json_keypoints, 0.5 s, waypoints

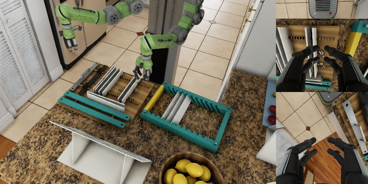R 433 -448 135, 0 0 -100, 53 85 0, 29, tips 18 -23 147, 18 23 147, -18 23 147, -18 -22 146. L 444 70 110, 0 -9 -100, 1 100 -9, 11, tips 18 13 147, 18 -14 147, -18 -13 147, -18 13 147. Base. Camera 1399 477 1053, -63 -28 -72, -44 90 3
{"right": {"points": [432.2, -448.1, 255.4, 419.6, -469.0, 135.3, 445.6, -427.2, 135.4], "thumb": [18.4, -22.6, 146.7], "index": [18.4, 22.8, 146.5], "middle": [-18.4, 22.8, 146.5], "ring": [-18.4, -22.4, 146.2]}, "left": {"points": [444.7, 81.3, 229.7, 444.4, 85.3, 108.8, 444.2, 54.7, 111.7], "thumb": [18.2, 12.9, 146.6], "index": [18.4, -13.9, 147.1], "middle": [-18.4, -13.3, 147.0], "ring": [-18.4, 13.4, 146.8]}, "base": [0.0, 0.0, 0.000]}

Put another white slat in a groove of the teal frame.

{"right": {"points": [432.6, -448.2, 255.2, 419.9, -469.1, 135.1, 446.0, -427.3, 135.2], "index": [18.4, 22.7, 146.2], "middle": [-18.4, 22.7, 146.2], "ring": [-18.4, -22.7, 146.3]}, "left": {"points": [446.7, 67.7, 196.4, 446.5, 54.0, 76.2, 446.6, 24.2, 83.6], "thumb": [18.2, 12.4, 146.6], "middle": [-18.4, -13.0, 146.9], "ring": [-18.4, 13.1, 146.8]}, "base": [0.0, 0.1, 0.000]}
